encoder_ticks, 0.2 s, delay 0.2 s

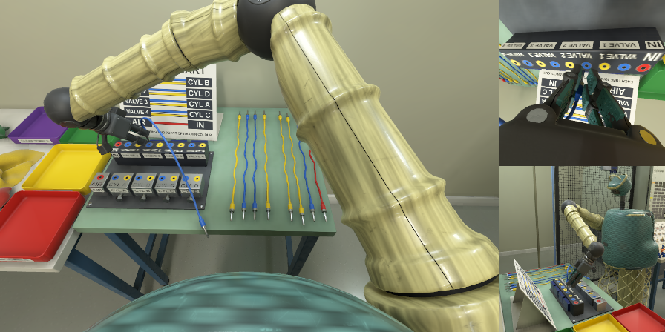R joints 114 -18 67 83 87 81 -59, 675 361 958, 52 -21 -82, 37 93 -1, 12. Torso joints 605. Camera 128 1 1450, 65 1 -76, 2 -100 0
3347,1845,2806,2996,3038,2965,1375,12,605

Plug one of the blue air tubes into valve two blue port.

3344,1842,2804,2998,3027,2954,1368,0,605
